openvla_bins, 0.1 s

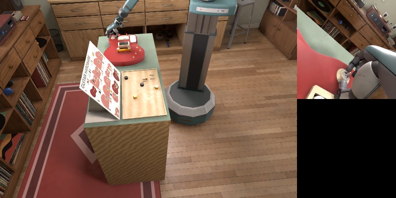R -299 -513 1650, 3 65 76, -100 -1 4, 14, tips 17 26 106, 17 67 108, 6 43 74. Base. Camera 1728, -2 -69 -72

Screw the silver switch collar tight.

128 128 128 128 128 128 36 128 130 128 128 125 128 128 128 128 128 128 128
